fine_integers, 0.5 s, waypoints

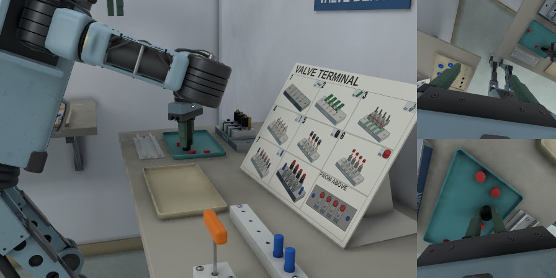R 414 -109 30, 0 0 -100, -83 -55 0, 23. L 330 279 391, 0 0 -100, 0 -100 0, 110. Base. Camera -52 -1196 381, 42 86 -28, 90 -44 -1
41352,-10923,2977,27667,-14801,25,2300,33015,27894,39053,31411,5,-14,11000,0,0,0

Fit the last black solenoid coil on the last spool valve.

47009,-11868,12769,27693,-14802,52,1365,33005,27897,39066,31411,5,-12,11000,-2,-1,1
